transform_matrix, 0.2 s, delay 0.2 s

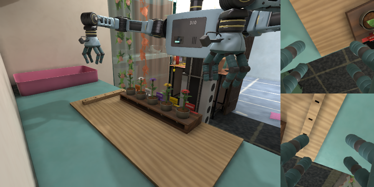R 489 -367 239, 0 0 -100, 42 -91 0, 48, tips 19 -32 131, 19 32 131, -19 32 131, -19 -32 131. L 399 304 248, 0 0 -100, -43 -90 0, 59, tips 19 38 131, 19 -37 131, -19 -38 131, -19 37 131. Base. Camera 869 454 368, -63 -69 -36, -74 67 0
right matrix: 0.905 0.424 0.001 0.489 0.424 -0.905 0.002 -0.367 0.002 -0.002 -1.000 0.239; gripper: 0.048; thumb: 0.019 -0.032 0.131; index: 0.019 0.032 0.131; middle: -0.019 0.032 0.131; ring: -0.019 -0.032 0.131
left matrix: 0.904 -0.427 0.000 0.399 -0.427 -0.904 0.005 0.304 -0.002 -0.005 -1.000 0.248; gripper: 0.059; thumb: 0.019 0.038 0.131; index: 0.019 -0.037 0.131; middle: -0.019 -0.038 0.131; ring: -0.019 0.037 0.131
base: 0.000 0.000 0.000

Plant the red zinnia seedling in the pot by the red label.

done
